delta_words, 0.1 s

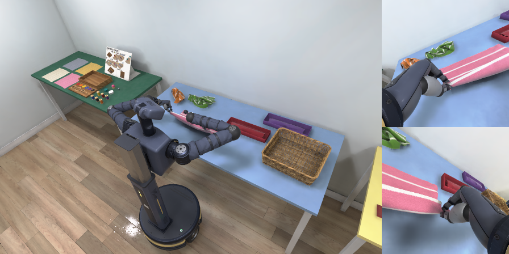R -13 1211 1264, 8 100 6, 80 -10 59, 0, tips 13 39 125, 16 52 126, 6 45 63, -10 43 56, -22 42 51. L -287 1187 1461, 33 94 -12, -59 10 -80, 0, tips 15 -40 125, 16 -53 126, 7 -45 63, -10 -43 56, -22 -42 51. Base. Camera 1336, -7 69 72, 99 10 0

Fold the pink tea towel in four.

R left 8 down 11 near 12 tipaway 0t504514495i502486495m500500500r500500500l500500501 L left 9 down 12 near 11 tipnear 1t501487495i502514495m500500500r500500500l500500500 B500500500
